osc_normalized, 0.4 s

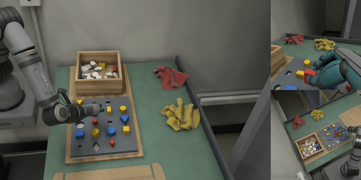R 411 -129 148, 5 71 -70, 100 -7 0, 7, tips 13 30 104, 18 50 105, 3 50 105. Base. Camera 421 -851 897, 15 72 -67, 99 -16 5

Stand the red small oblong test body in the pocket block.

[-0.222, -0.391, -0.189, -0.092, -0.033, 0.101, 1.00, 0.000, 0.000, 0.000, 0.000, 0.000, 0.000, 0.000, 0.000, 0.000, 0.000, 0.000, 0.000]
